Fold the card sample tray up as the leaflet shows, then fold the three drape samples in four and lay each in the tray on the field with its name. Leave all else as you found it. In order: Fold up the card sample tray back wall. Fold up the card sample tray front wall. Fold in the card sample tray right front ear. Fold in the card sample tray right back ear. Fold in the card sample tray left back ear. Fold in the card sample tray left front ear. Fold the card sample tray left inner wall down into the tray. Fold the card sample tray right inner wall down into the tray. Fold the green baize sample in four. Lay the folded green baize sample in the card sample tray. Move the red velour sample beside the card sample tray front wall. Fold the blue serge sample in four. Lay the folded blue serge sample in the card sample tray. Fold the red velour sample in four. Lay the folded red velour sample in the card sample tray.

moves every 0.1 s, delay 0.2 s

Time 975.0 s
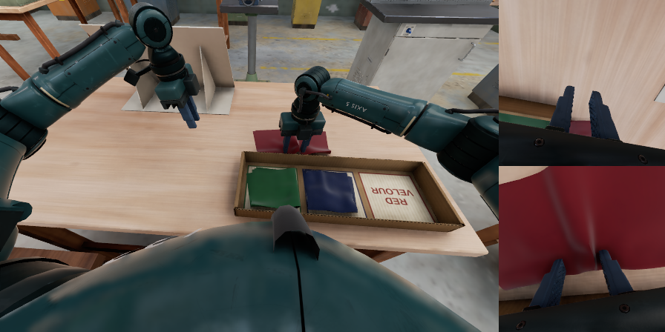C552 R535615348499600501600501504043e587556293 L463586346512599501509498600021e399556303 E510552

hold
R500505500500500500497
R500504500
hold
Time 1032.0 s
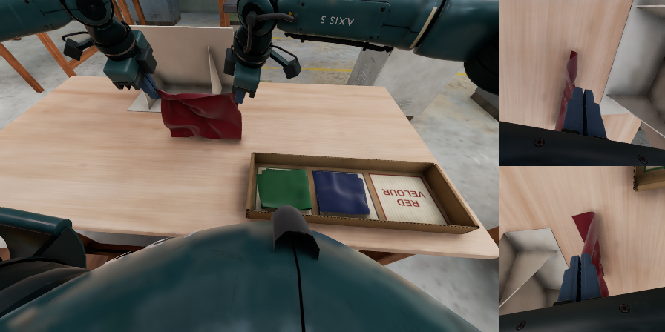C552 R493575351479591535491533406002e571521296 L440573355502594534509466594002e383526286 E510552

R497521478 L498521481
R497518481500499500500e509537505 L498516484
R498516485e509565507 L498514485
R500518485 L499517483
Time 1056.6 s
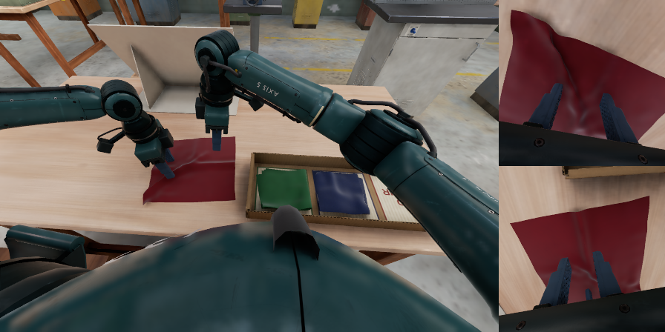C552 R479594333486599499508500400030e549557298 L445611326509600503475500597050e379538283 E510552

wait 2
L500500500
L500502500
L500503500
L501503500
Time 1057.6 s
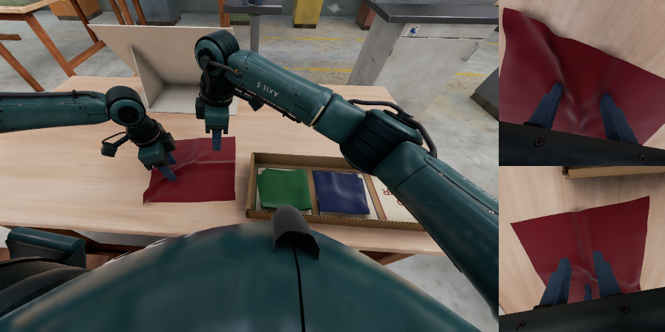C552 R479594333486599499508500400030e549557298 L445614327509600503475499597050e380539284 E510552

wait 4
L500503500500500500524
hold
hold
L500502499
hold
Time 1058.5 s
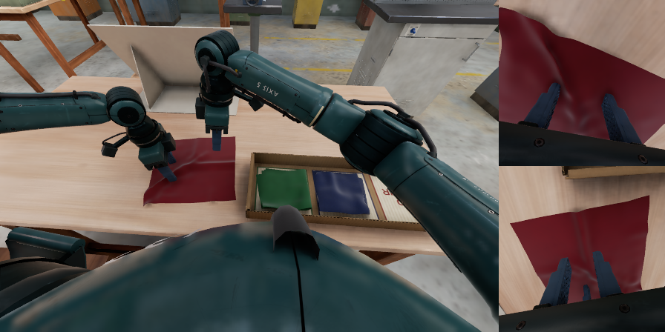C552 R479594333486599499508500400030e549557298 L445614327509600504474499597060e380539284 E510552

hold
L499503500
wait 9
L499494501
L498487503500501499500
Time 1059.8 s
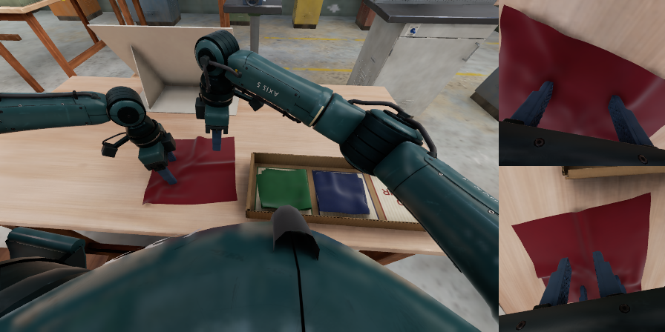C552 R479594333486599499508500400030e549557298 L445614327509600504475499597073e380539284 E510552

L498484505500504498500
L498486506500508498500
L498487506500511498500
L499487506501510498500
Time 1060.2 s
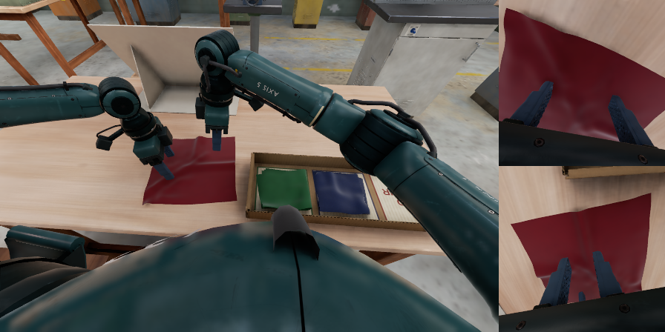C552 R479594333486599499508500400030e549557298 L445609328511599503478499598074e379538283 E510552

L500491504501506498500
L500497501
hold
hold
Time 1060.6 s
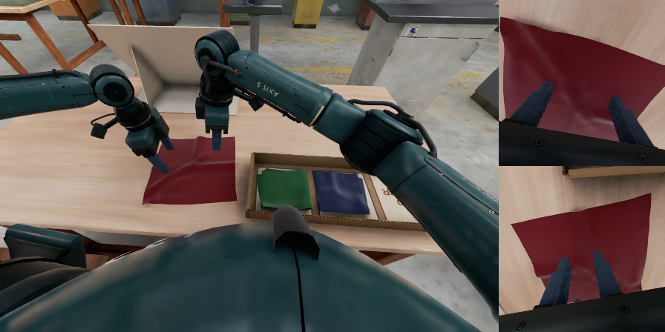C552 R479594333486599499508500400030e549557298 L444605330513599502490499599074e379538282 E510552

hold
R497512498500501500509 L501503499500503501470
R494523496 L501506499500505501500
R492529495500501499500 L501507498500505501500
R492528497 L501507498500505500500
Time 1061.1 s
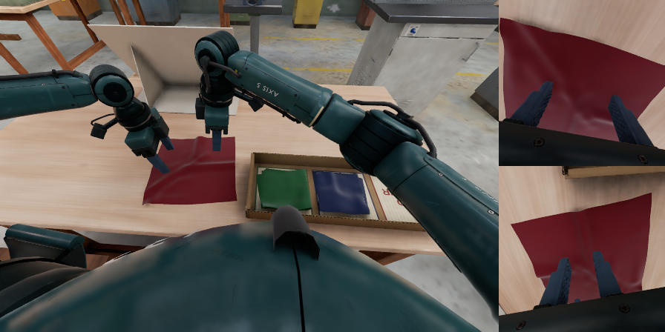C552 R478596333486599499508500400031e549558298 L444605329513599502491499600074e379538282 E510552

R494525498 L501509499
R498520499 L500511500
R500518499 L500512500
R500517500 L500512500
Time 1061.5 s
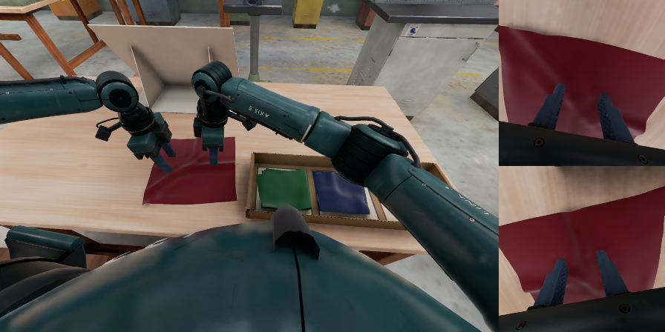C552 R475607331487599499507500400039e547563296 L445608329513599501498499600044e379538283 E510552

R499511500 L500508501
hold
hold
hold
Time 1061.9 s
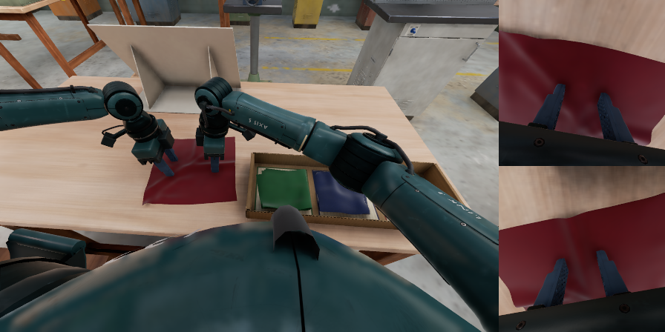C552 R475614331487599499507500400039e547566295 L445613329513599501498499600044e380540284 E510552

R500501500 L500501499
R500502500 L500502500
R500504500 L500503500
R500504500 L500503500
R500504500 L500504500
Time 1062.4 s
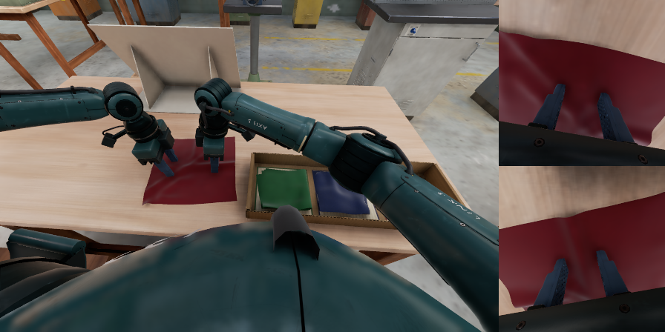C552 R475614331487599499507500400039e547566295 L445613329513599501498499600044e380540284 E510552

R499504500 L501504500
hold
hold
L500504500499500500500
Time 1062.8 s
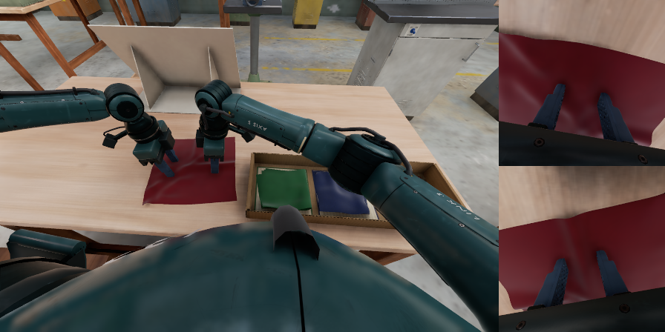C552 R475615331487599500507501400039e547566295 L445614329513599502498498600044e380540284 E510552

hold
R500503500 L500503500
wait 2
R500503500500501500497 L500503500500500500497
hold
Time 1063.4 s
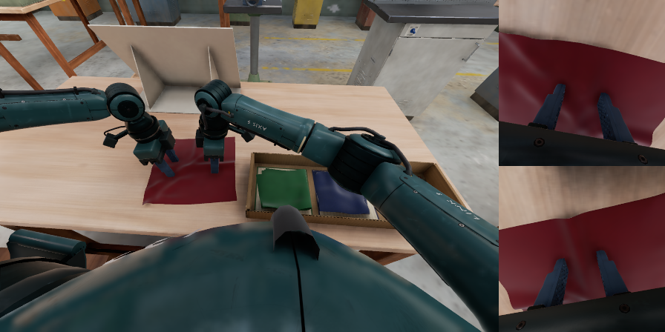C552 R475615331487599500507500400039e547566295 L445614329512599501498499600044e380540284 E510552

R500504500 L500504499499500500497
R500504500499500500497
L499503500499500500497
R500504501500500500497
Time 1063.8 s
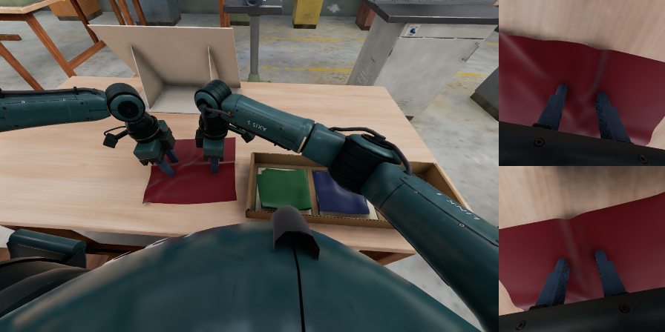C552 R475615331487599500506501400036e547566295 L445614329512599502498499600038e380540285 E510552

L499504499500500500497
R500503500500500500497
L500504499499500500497
R500504500499500500497
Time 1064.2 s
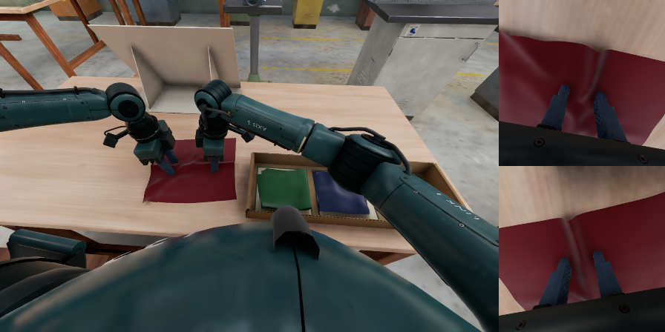C552 R475615331487599500506501400031e546566295 L445614329512599502498498600033e380540285 E510552

L499503500500500500497
R500504500500500500497
L499504500499500500497
R500503500500500500497
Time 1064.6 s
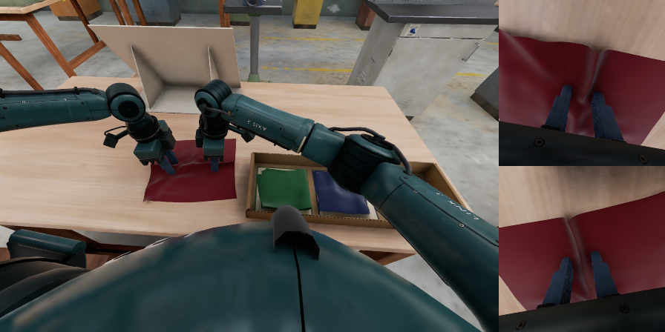C552 R475615331487599499506500400025e546566295 L445614329512599502498499600027e380540285 E510552

L500504500499500500497
R500504500499500500497
L499503499500500500497
R500504500500500500497
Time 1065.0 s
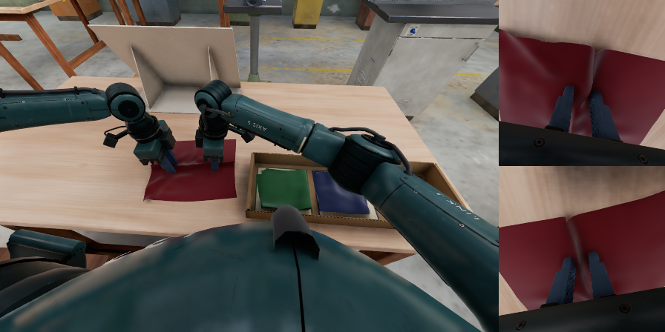C552 R474615331487599500506501400020e547566295 L445614329512599501498499600022e380540285 E510552

L499504499499500499497
R501504500500500500497
L500504500500500500497
R501504501499500500497
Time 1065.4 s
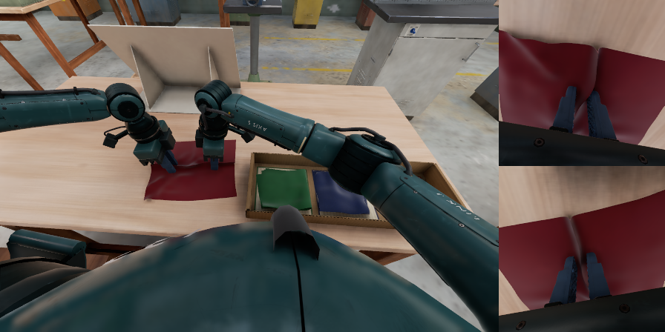C552 R474615331486599500506501400014e547566295 L445614329512599502498499600017e380540284 E510552

L499504500499500500497
R500504501500500499497 L499503500499500500500
L499504500499500500497
R500504500500500500497
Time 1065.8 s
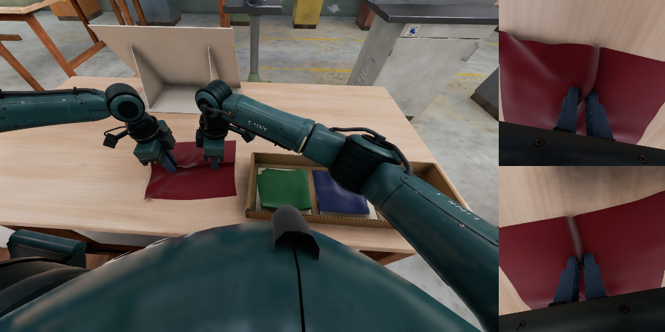C552 R474615331486599499506500400008e547566295 L445614329512599502498499600012e380540284 E510552

L500504499500500500497
hold
R501504501499500500507 L499503499
hold
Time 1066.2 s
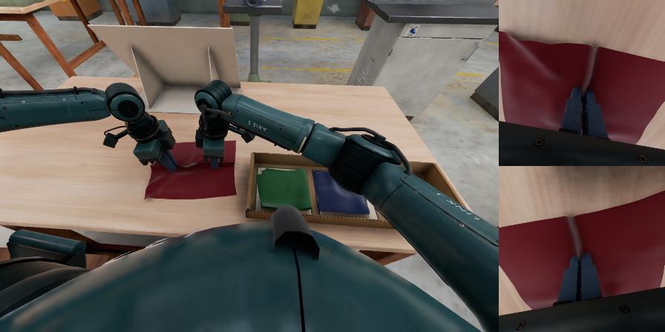C552 R474615331486599500507501400002e547566295 L445614329512599502498499600003e380540284 E510552

L500504499
hold
hold
hold
hold
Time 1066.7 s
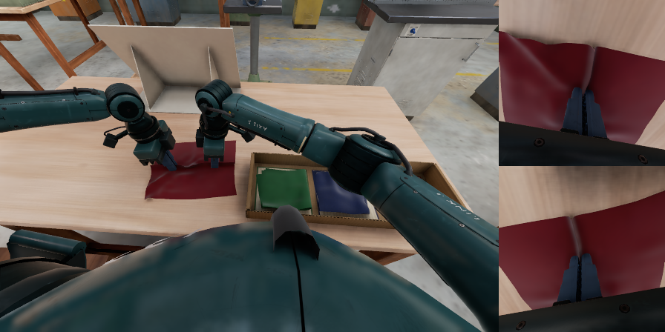C552 R475615331486599499507500400002e547566295 L445614329512599502498498600003e380540284 E510552

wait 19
R501501500500500499504 L499501499499500500497
R501499500 L499499499
R501496500 L500497499499499499500
R500493499 L500494499499499499504
R500488499 L500488499
R499484500 L501483499
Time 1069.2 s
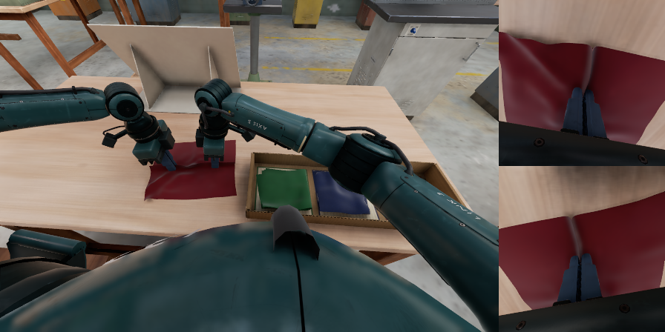C552 R475614331487599499507500400002e547566295 L445613329513599501497499600002e380540284 E510552

R500481500 L501481500
R500480500 L500480500
R500481501 L500481500
R500481500 L500481500
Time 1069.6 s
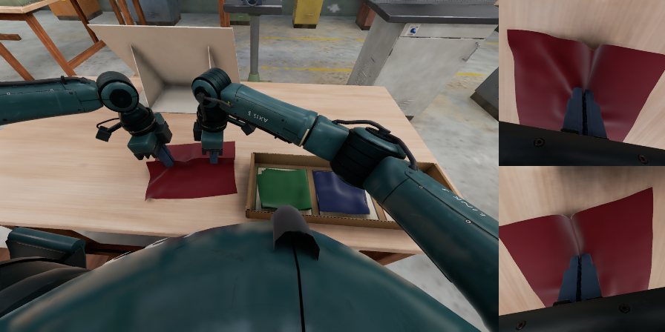C552 R475608331487599499507500400002e547563296 L445607328513599501497500600002e379539283 E510552

R500481500 L500481500
R500481499 L500481500
R500481500 L500480501
R500481500 L500480500
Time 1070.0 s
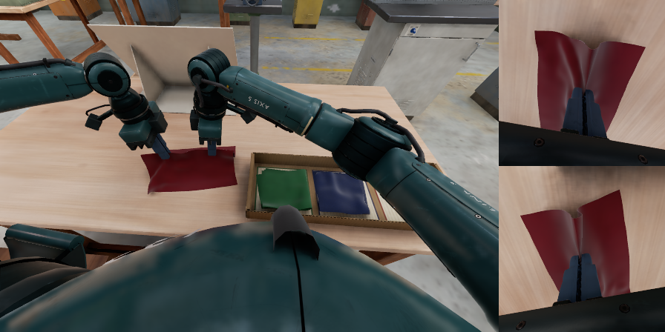C552 R475600331487599499507500400002e547559297 L445599328513599501497500600002e379537282 E510552

R500480501 L500481500
R499480500 L500482500
R500479500e500481503 L499480501
R500479499e502479503 L500479501
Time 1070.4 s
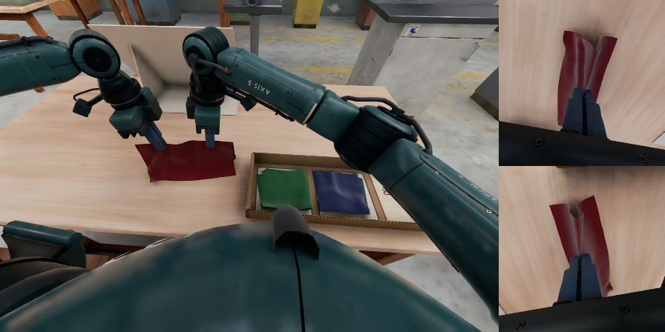C552 R475592331487599499507500400002e546554298 L445590328513599501497500600002e378535281 E510552

R501479500e503479502 L501479500
R500479500e502479501 L500478501
R499478500e501477501 L499478501
R499480500e501478500 L499480501e501498501
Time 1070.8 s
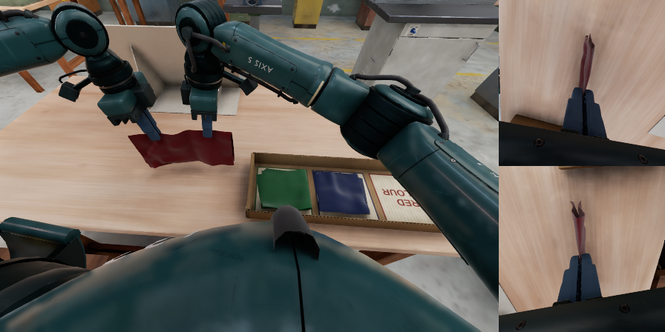C552 R475583331487599499507500400002e547547299 L445582329513599501497500600002e379533281 E510552

R500487500e501485500 L500488500e501494500
hold
hold
L500501500
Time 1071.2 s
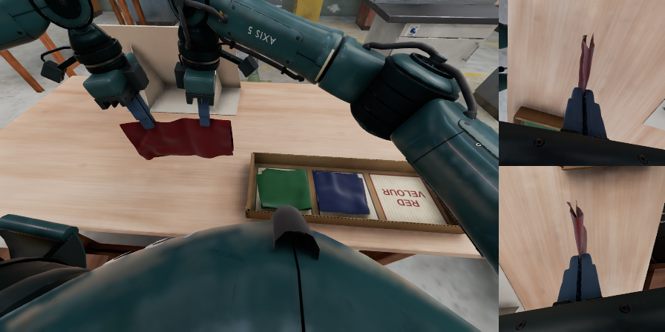C552 R475575331487599499507500400002e547538299 L445574329513599500497500600002e379531282 E510552

hold
hold
hold
hold
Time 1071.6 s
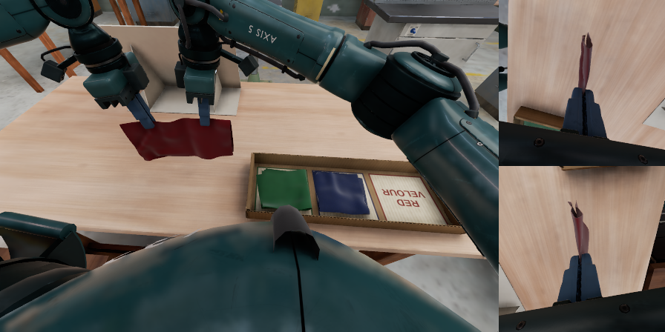C552 R475575331487599499507500400002e547538299 L445574329513599500497500600002e379530282 E510552

hold
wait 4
R503499500502497501500 L503499499502501500500
R506498499504493501500 L506498498504502500500
R509498499504492501500 L507497497505504500500
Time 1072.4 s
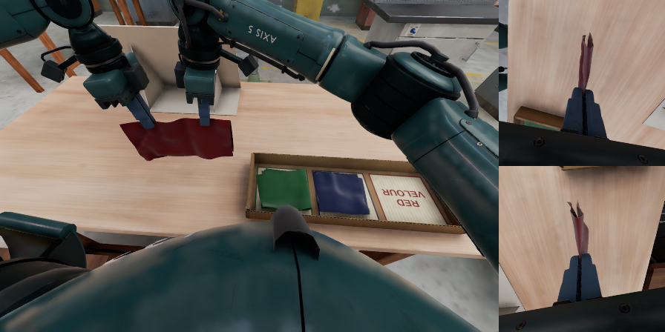C552 R475575331487599499507500400002e547538299 L445574329513599501497500600002e379530282 E510552

R509499498503493501500 L509498498505506500500
R515499495504493501500 L515498497505510500500
R521498492505491501500 L522498495505513500500
R524498492506491501500 L526497493506514499500
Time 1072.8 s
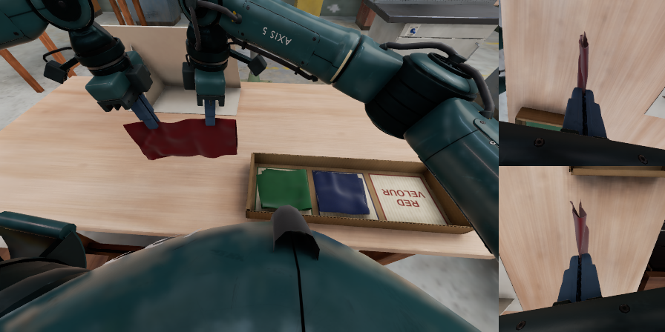C552 R478575330485599503518506402002e552539300 L448573328513599507504493600002e379530282 E510552

R523498492506491501500 L526498493506514498500
R523497493505491502500 L526498493506514498500
R524496493505491502500 L526497494506514498500
R525496492505491502500 L526497495506514498500e510493510
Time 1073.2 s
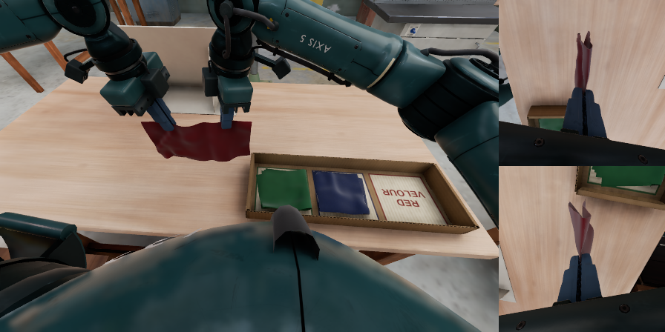C552 R488574327482598510530515406002e565540300 L459572325516598512524484596002e382529285 E510552

R524497491506490502500 L526497494506514498500e510493510
R523498491505491502500 L526497495506513497500e509494509
R522498492505491503500 L526497495505514496500
R523498492505490503500 L528499494505515497500
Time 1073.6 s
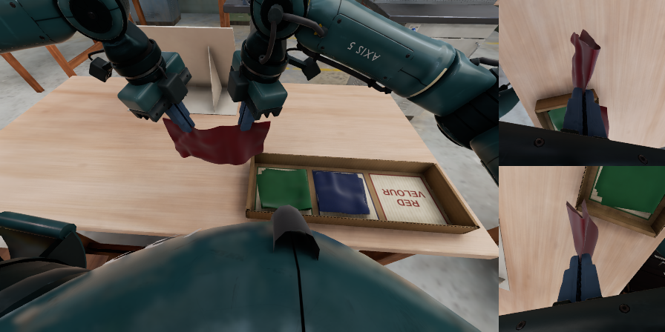C552 R498572324477596516542524412002e578542297 L470571323522596517542475587002e386526290 E510552

R524499492505489503500 L530500493505516497500
R525500492505488503500 L531500494505517496500
R525500491504488503500 L531499495504517496500
R525500491504488503500 L531499494504517496500
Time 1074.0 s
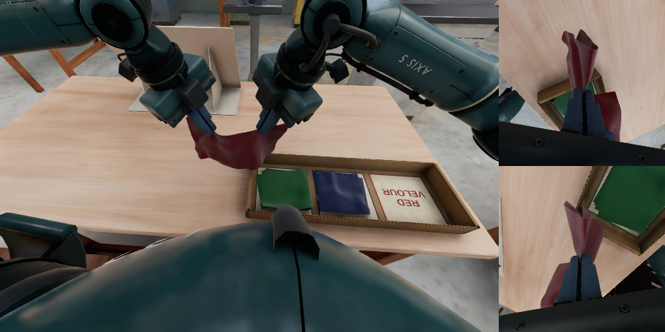C552 R508571320470594519553533422002e590544293 L482570320530594518559467574002e391525295 E510552

R525500491504488504500 L531499494504517495500
R525500492504488504500 L531499493503517495500e516498512
R524500492504488504500 L531499493503517495500
R524501493503489504500 L531500493503517495500
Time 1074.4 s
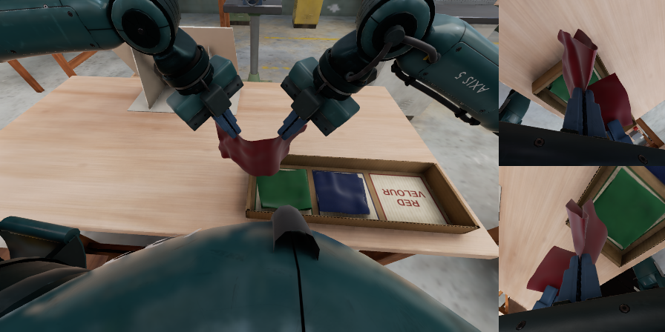C552 R519571317462591519564540434002e603549285 L494570318540591515572459556002e397525301 E510552

R524501494503489504500 L530500493503516495500
R521501494502489503500 L529501492502516496500
R518501494502489502500 L528500493501515497500
R517501494501490502500 L526501494500514497500
